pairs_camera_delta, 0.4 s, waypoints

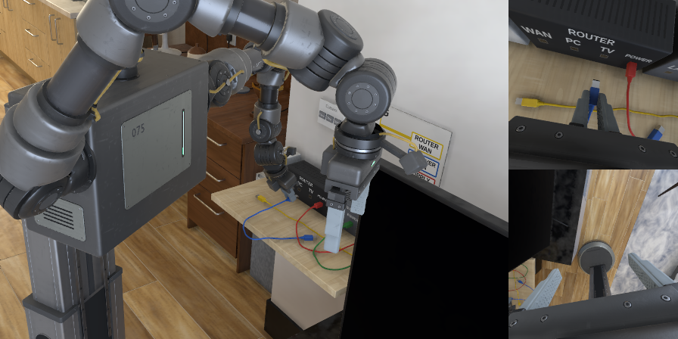R 136 80 846, -6 89 46, -45 38 -81, 110. L 117 87 1856, 35 65 67, 60 39 -70, 14. Base. Camera 1781, 6 -89 -46

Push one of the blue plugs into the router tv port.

R: position x=+0 y=+0 z=+0 rotation rx=+0.0 ry=+0.0 rz=-0.1 | L: position x=+15 y=+2 z=+11 rotation rx=+0.0 ry=+0.5 rz=+0.2 grip=-14
